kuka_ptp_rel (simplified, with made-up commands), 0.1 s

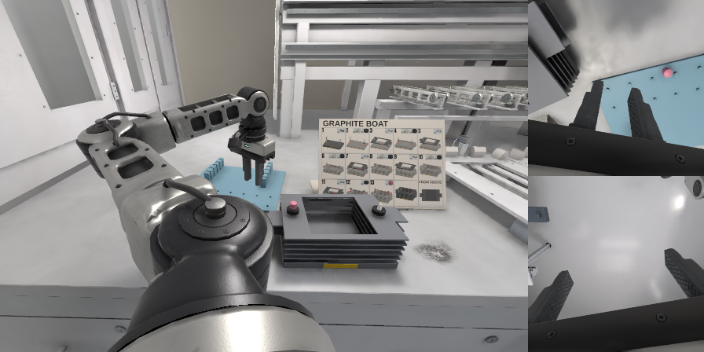R joints 95 18 68 110 78 107 49, 160 -554 1023, 0 0 -100, 0 100 0, 110. L joints 84 125 -75 103 92 -98 16, 152 611 971, 0 5 -100, -61 79 5, 31. Torso joints 357. Base. Head 77 28. Camera 61 89 1258, 20 86 -47, 97 -23 0

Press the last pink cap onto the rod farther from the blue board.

L: PTP_REL {A1 -1.64, A2 -0.60, A3 -0.65, A4 -1.52, A5 -1.61, A6 0.09, A7 -9.92}
